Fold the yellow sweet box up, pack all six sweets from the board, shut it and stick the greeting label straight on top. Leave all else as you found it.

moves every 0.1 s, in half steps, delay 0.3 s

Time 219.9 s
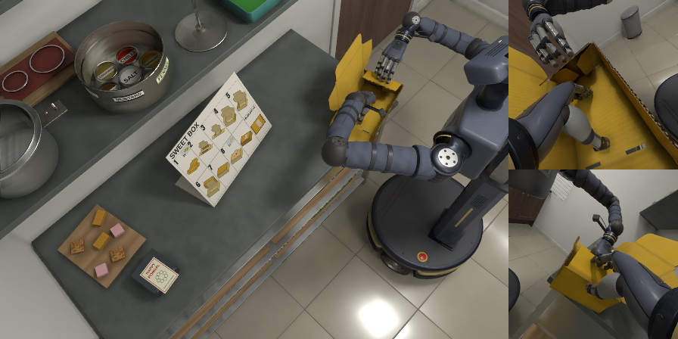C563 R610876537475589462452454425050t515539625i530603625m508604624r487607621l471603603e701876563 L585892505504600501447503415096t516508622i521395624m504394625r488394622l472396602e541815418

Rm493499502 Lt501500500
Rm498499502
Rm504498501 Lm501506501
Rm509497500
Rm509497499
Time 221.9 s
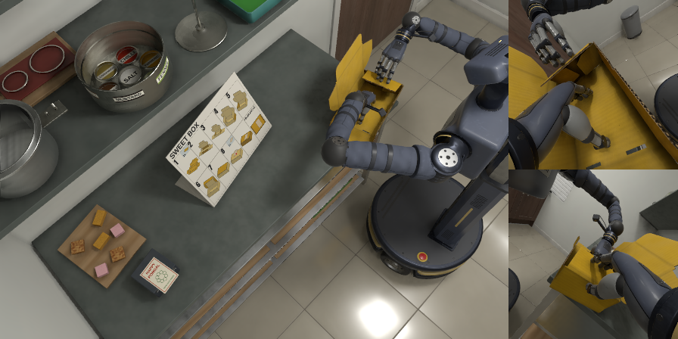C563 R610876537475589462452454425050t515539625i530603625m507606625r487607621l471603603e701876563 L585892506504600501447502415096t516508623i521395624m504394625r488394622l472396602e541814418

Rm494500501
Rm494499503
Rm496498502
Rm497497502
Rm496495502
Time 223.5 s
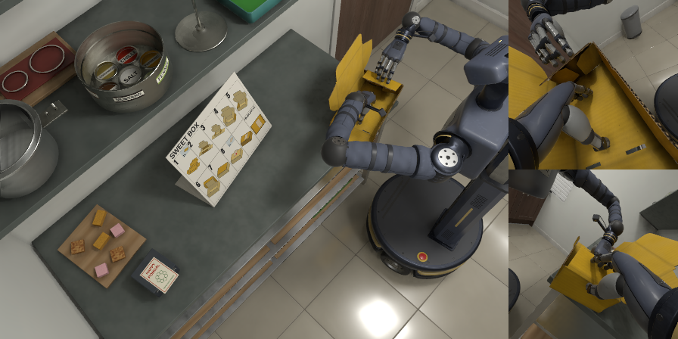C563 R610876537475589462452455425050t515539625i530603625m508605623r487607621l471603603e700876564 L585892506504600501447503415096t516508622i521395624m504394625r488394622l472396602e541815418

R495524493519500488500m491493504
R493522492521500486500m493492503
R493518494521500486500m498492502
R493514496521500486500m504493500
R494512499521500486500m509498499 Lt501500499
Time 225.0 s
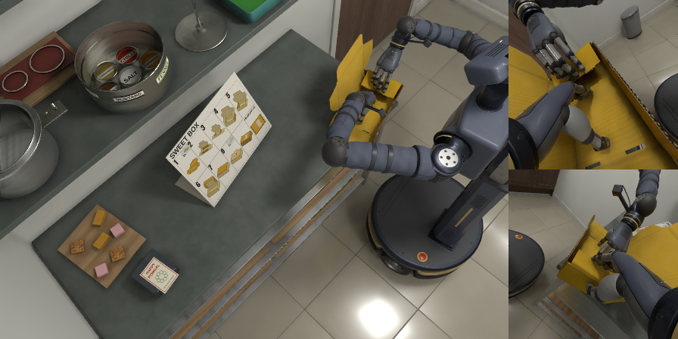C563 R609881536494600493446491416056t514538623i530608624m506610625r488607622l471603603e691870568 L585892505504600501447503415096t516508623i521395624m504393626r488394622l472396602e541815418

Rt503508498m496484502
Rt504512496m499485502 Lm501506501
Rm501485502
Rm504485502
Rt502510496m505485502
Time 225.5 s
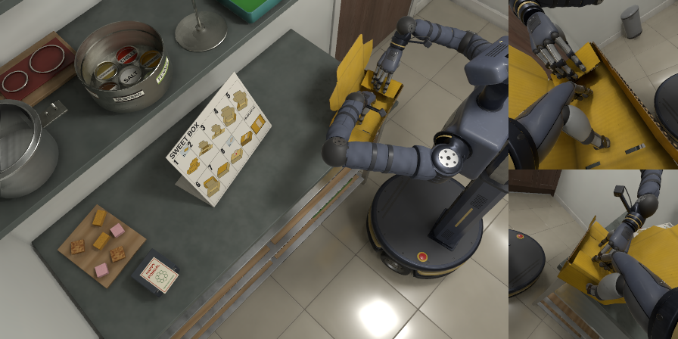C563 R609881535495600493447491415054t515539624i529607624m501610626r487607621l471603603e691870568 L585892505504600501447503415096t516508623i521395624m504393625r488394622l472396602e541815418

Lm501506501
Lt500499500
hold
Lt499499500
hold
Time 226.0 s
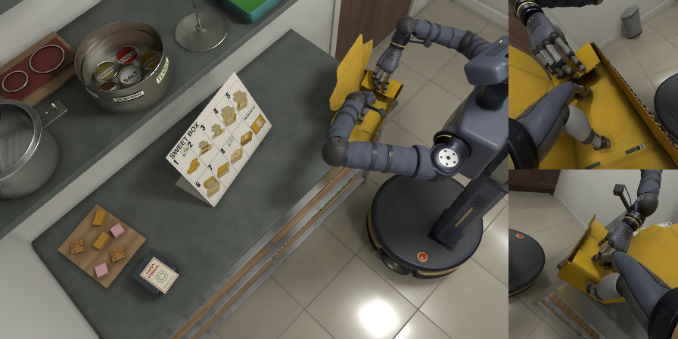C563 R608881536495600493446491416054t517541623i531608623m505611625r487607621l471603603e691870568 L585892505504600500447502415096t516509623i521395624m504393625r488394622l472396602e541814418

hold
Lm501507502
hold
hold
hold
hold
hold
hold
hold
hold
hold
Lt499499500m501507502
hold
hold
hold
hold
hold
Lm501508502
hold
hold
hold
hold
hold
hold
Lm501507501
hold
hold
hold
hold
hold
hold
Lm501508502
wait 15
Lt500499500
hold
hold
hold
hold
hold
hold
hold
hold
hold
hold
Lt501500500
hold
Lm500508501
hold
hold
hold
hold
Lm501508502
hold
hold
hold
hold
hold
hold
hold
hold
hold
hold
hold
hold
hold
Lm500508502
Lt500500501
hold
hold
Lm501507502
Lt500500499
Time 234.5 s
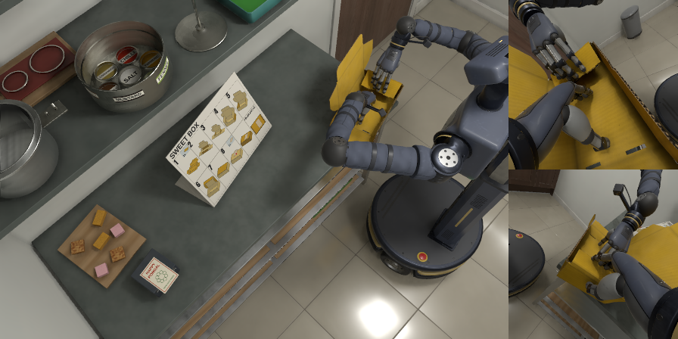C563 R608881536495600493446492416054t517541623i531608623m505611625r487607621l471603603e691870568 L585892505504600501447503415096t516508623i521395624m504394625r488394622l472396602e541815418

hold
hold
Lt499502501
Lt499504501
hold
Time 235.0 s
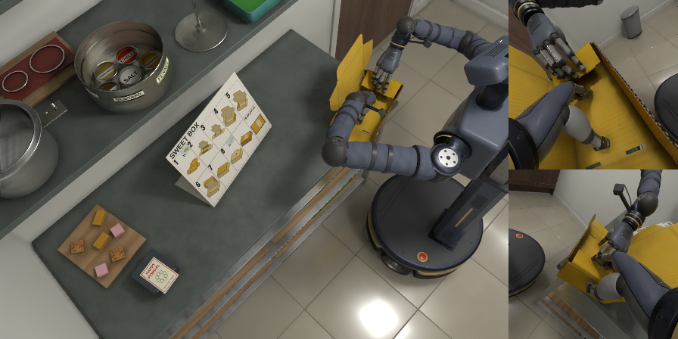C563 R608881536495600493446492416054t517541623i531608623m505611625r487607621l471603603e691870568 L585892505504600501447503415096t516508622i521395624m504394626r488394622l472396602e541815418

hold
R502516502502500498500 Lt500501499
R503512505497500503500
R503508505494498511500
R503504505491498514500t498498501m498496500l501502499 Lm500507501
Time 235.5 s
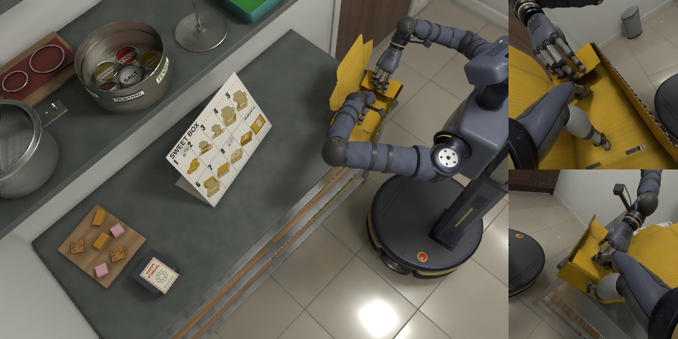C563 R608881536493599492446490416054t517541623i531608623m505611625r487607621l471603603e691870568 L585892505504600501447503415096t515512623i521395624m504394626r488394622l472396602e541815418

R505500505488498518500t497500500m496496499 Lt500500501
R503496505486498519500t497503499i501495502m495496499
R501494506486498519500t498507497i503494502m497498499
R501492506486498519500t499508496i503494502m501501500
R501494504488500516500t501506497m502503501 Lm500506501
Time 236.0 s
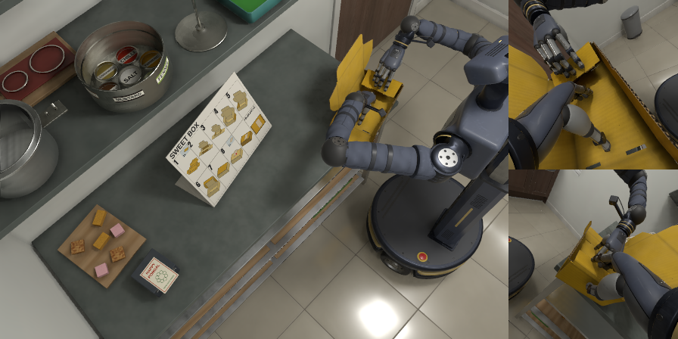C563 R609881536479596482450474417050t515540624i530605625m502604625r487607621l472604602e699873566 L585892506504600501447503415096t515513623i521395624m504394625r488394622l472396602e541815418

R502496502491500512500
Lt500498501
hold
hold
Lt501498500m500506502
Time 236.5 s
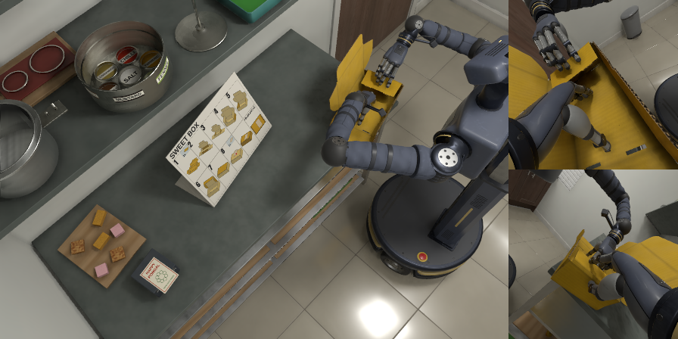C563 R609879537467590473455460420043t514545621i533598626m503606625r487607621l472605602e704876563 L585892506504600501447503415096t515513623i521395624m504394625r488394622l472396602e541815418

R498502500498500500500 L499510496
R500502500495500503500 L497500493
R500502502493500505500 L498486491497500503500
R500502502491500506500 L498466489501500504500t500501501
R502502500491500506500t501495503m501500500 L498446489503500505500m500498500
Rt503494504 L489434475506502501500m500495499
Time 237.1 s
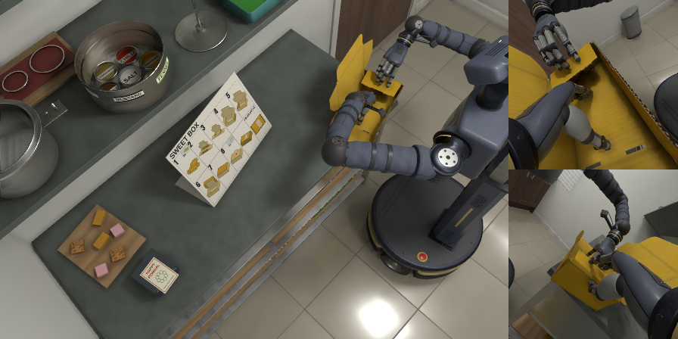C563 R609879537466589471456457421042t514545621i533598626m503606626r487607621l472605602e705877562 L585892505504600500447502415096t516511623i521395624m504396626r488394622l472396602e541814417

Rt504493503 L476426460509500496500e503488419
R498500500500500500500t501497501 L465426445509500494500m500497499
Rt498499500 L460430440510500492500
L446450435512500492500
L433470432512500492500
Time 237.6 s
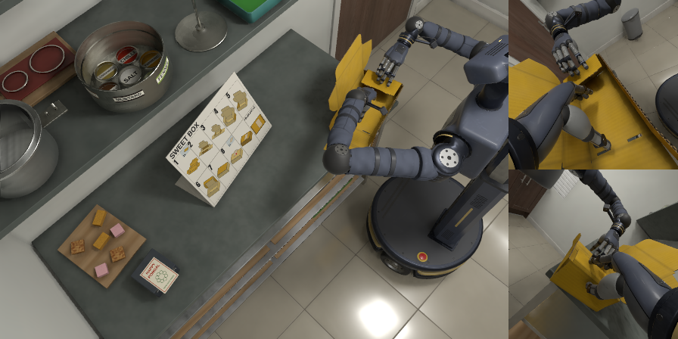C563 R609879537463587466457452423048t518539624i533598626m504606626r487607621l472605602e706878561 L581876498503600506447507416096t516512623i521395624m504395626r488394622l472396602e542810400

L425482429512500492500e530534406
L421484430510500492500
L417486437510502492500
L413490447512502490500
R500502500 L407494458514504491500
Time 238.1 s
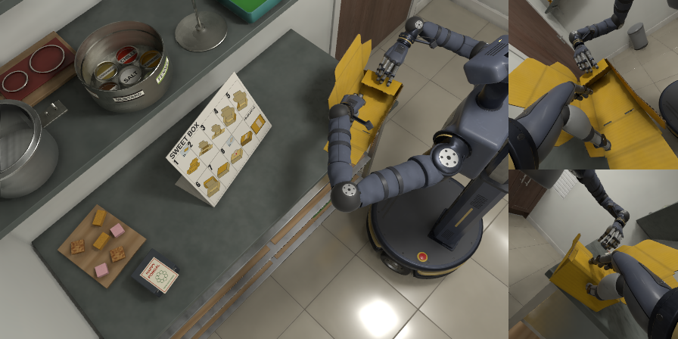C563 R609879537463586466457452423048t515539624i533598626m504606626r487607621l472605602e705878561 L565865481510598517448520417096t516512623i521395624m504394625r488394622l472396602e548818373

L402498469512504490500
L408502499512506490500e480504535
L418504530512506492500
L433504557512506492500e464518574
Re500504500 L454506572512506492500e466540583
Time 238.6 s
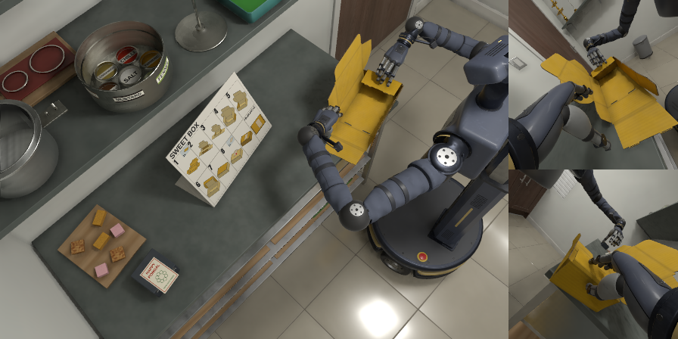C563 R609879537463586466457452423048t515539624i533598627m504606626r487607621l472605602e706878561 L541862470519594529448534422096t516512623i521395624m504394625r488394622l472396602e550823370

Re503496505 L493506580509504494500e475548570
L528504580505504495500e487544552
L547500577505504497500e490540549
L548498574507502497500
L544494554507504497500
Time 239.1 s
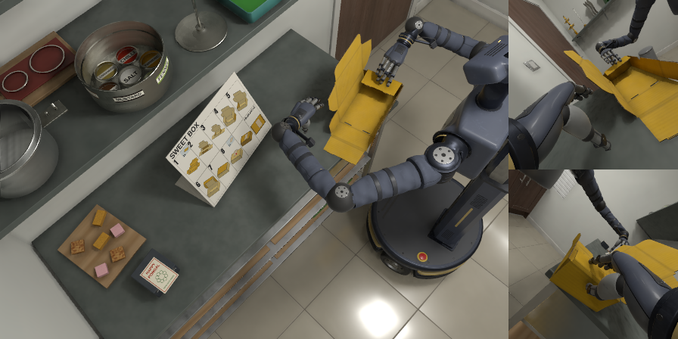C563 R609879537463587466457452423048t515539624i533598626m504606626r487607621l472605602e706878561 L530863487528589537447546429096t516512623i521395624m504394625r488394622l472396602e542832389

L537488528505506497500
L532482503505506497500
L531478488505508497500
L530480482503508497500
L530482482503508497500
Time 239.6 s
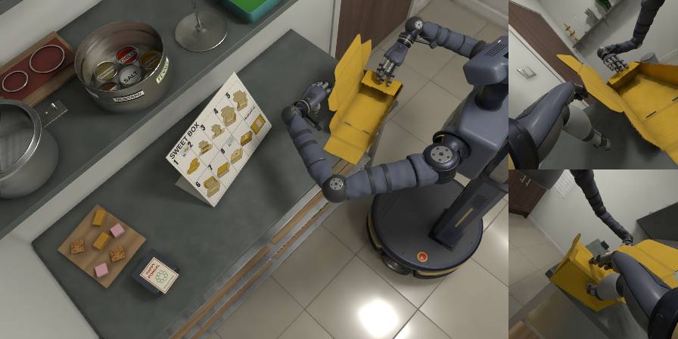C563 R609879537463586466458452423048t515539624i533598626m504606626r487607621l472605602e706878561 L543861501533586539445551434096t516512623i521395624m504394625r488394622l472396602e541836396

L532486482503508497500
L532490482503508497500
L528494483503506497500e505514487
L521496488502504498500
Li500499500
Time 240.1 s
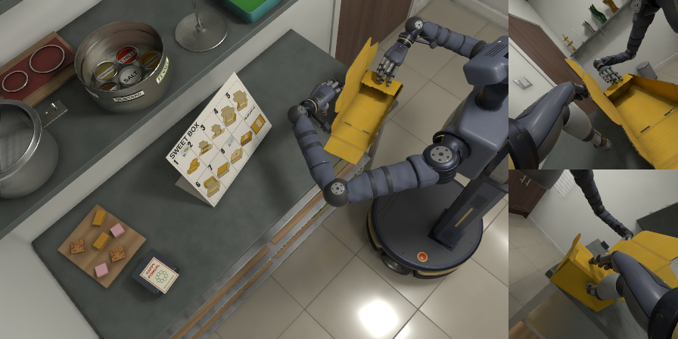C563 R609879537463586466457452423048t515539624i533598626m504606626r487607621l472605602e706878561 L551857496537584539442554439096t516512623i521395624m504394625r488394622l472396602e542836391

L504500499
hold
hold
hold
hold
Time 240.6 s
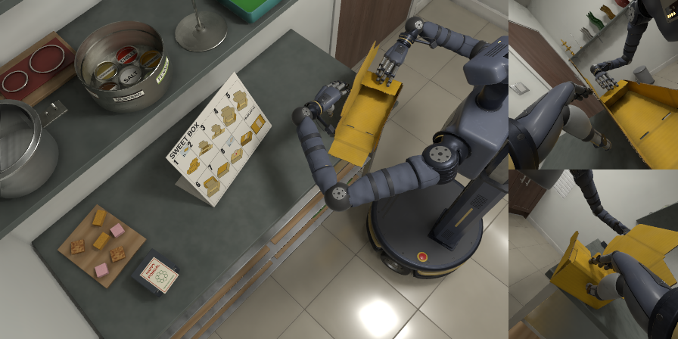C563 R609879537463586466458452423049t515539624i533598626m504606626r487607621l472605602e706878561 L554856494539583539441556441096t515512623i521395624m504394625r488394622l472396602e543838389

Li501498499
R502500498
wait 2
Li501495499
hold
R500500500502498498500
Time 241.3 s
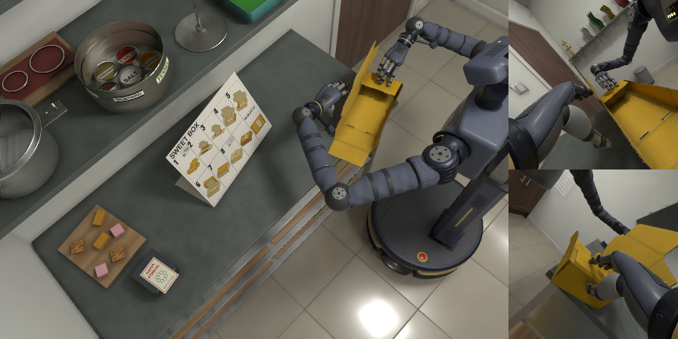C563 R609879537463586466457452423049t515539624i533598626m504606626r487607621l472605602e706878561 L554856494539583539441556441096t515512623i521397625m504394625r488394622l472396602e543838390

R498502500505498495500 Li500498499
R495504497508496491500 Li499500500
R495504497511494488500 Li499501501
R493504496514494484500
R495506497514494484500
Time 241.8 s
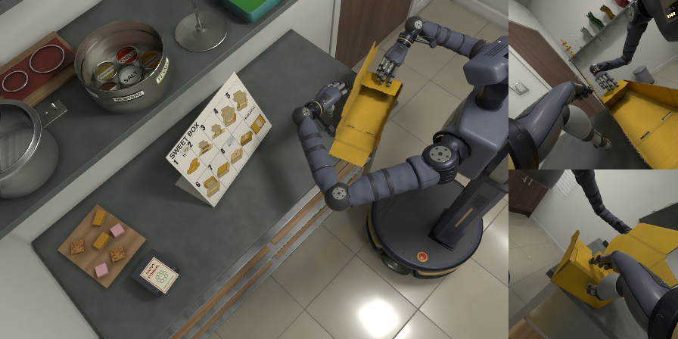C563 R609880537467589468457456421049t515539624i533598626m504606626r487607621l472605602e704877563 L554856494539583539441556441096t515512623i521393623m504394625r488394622l472396602e543838390

R495506497514496484500
R495508495515500485500
R495508495517500485500
R497508495517500485500
R497508497515502485500
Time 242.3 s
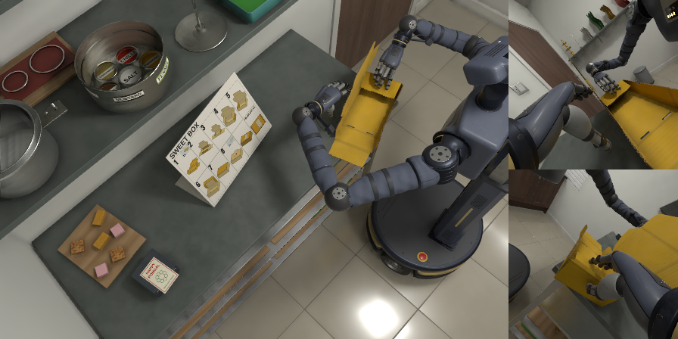C563 R608882536482596480455474415049t515539624i533598626m504606626r487607621l472605602e696873566 L554856494539583539441556441096t515512623i521394624m504394625r488394622l472396602e543838390

R497506497515502485500
R498506498513500486500
R498504498510500490500
R498504500508500493500
hold
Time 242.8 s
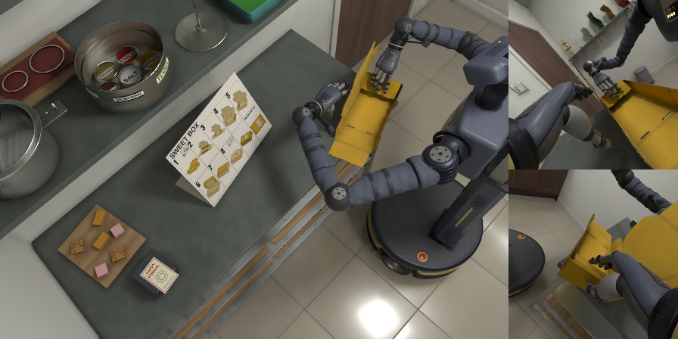C563 R608883536495600492452491413049t515539624i533598626m504606626r487607621l472605602e690870568 L554856494539583539441556441096t515512623i521394624m504394625r488394622l472396602e543838390

hold
hold
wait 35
Ri496505499m500496500r501496501l500497502
Ri492505499m500483501r500487502l500487506
Rm499483501r499483503l497485507
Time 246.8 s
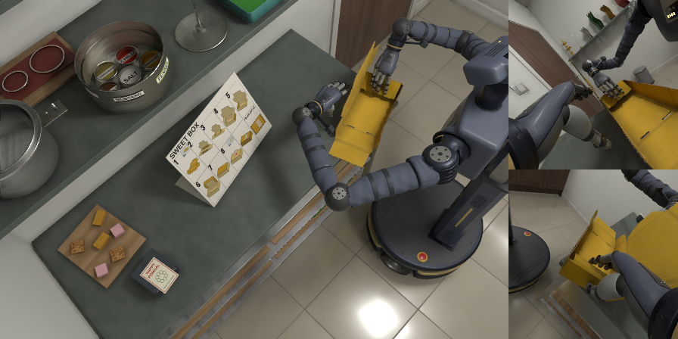C563 R607884536497600495452495413049t515539624i533598626m504606626r487607621l472605602e688869569 L554856494539583539441556441096t515512623i521394624m504394625r488394622l472396602e543838390

Rt500501500i495502499m498488502r496483502l496485506
Rt500506498m497491503r497484501l498486504
R502500500t500508497m496492503r498484500l499492502
Rt500507497m497492503r500483498
Rm500489501r501483498l500498500
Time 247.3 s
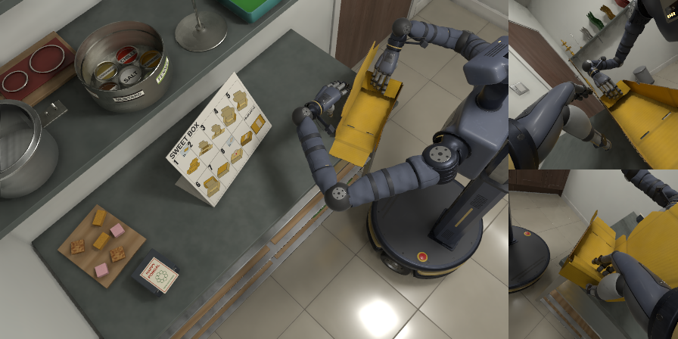C563 R607884536497600495452495412043t515538624i524601626m502591628r484587624l468585611e688869569 L554856494539583539441556441096t515512623i521394624m504394625r488394622l472396602e543838390

Rt501506497m503486499r502484497
Rt501507497m504484498r503487498l501497500
hold
hold
Rt499497502i500501500m501485496l501497500
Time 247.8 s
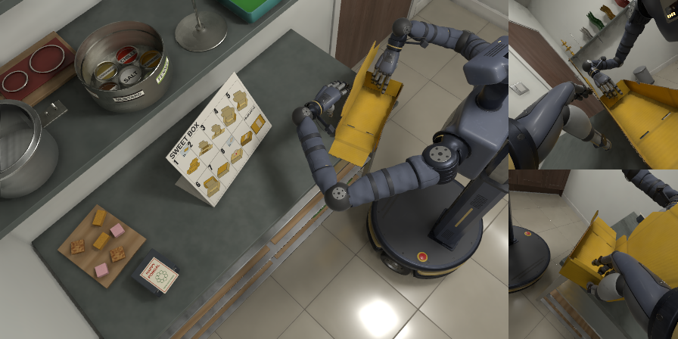C563 R608884536498600496452495412029t516542622i524600626m502572629r484569623l469579611e688869569 L554856494539583539441556441096t515512623i521394624m504394625r488394622l472396602e543838390

Rt498498502m501484494l501497500
Rm501486495r501494499l501497499
Rt498506499r501496499l501497499
R500500500t499512497l501497499
Rt499516494r501495498l501495499
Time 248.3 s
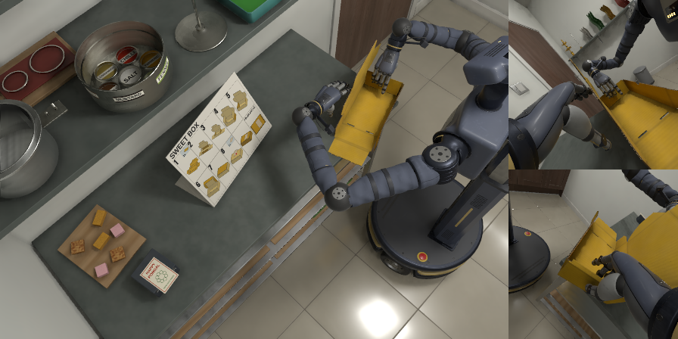C563 R608884536497600496452495412031t515536625i524601626m504562627r486562622l470574611e688869569 L554856494539583539441556441096t515512623i521394624m504394625r488394622l472396602e543838390

hold
hold
Rt501501500l501498499
Rt501503499 Li501501500
Rt502506498
